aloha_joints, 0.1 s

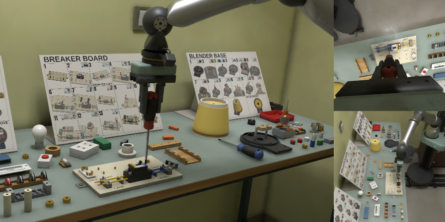R joints 9 53 25 65 -22 66 -108, 698 44 202, 1 0 -100, 83 56 1, 31. Torso joints 587. Camera 601 1122 500, 5 -96 -27, -99 -7 9
[0.163, 0.924, 0.442, 1.143, -0.384, 1.144, -1.889, 0.29, 0.587]

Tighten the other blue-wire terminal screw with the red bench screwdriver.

[0.162, 0.924, 0.442, 1.142, -0.384, 1.145, -1.886, 0.00, 0.587]
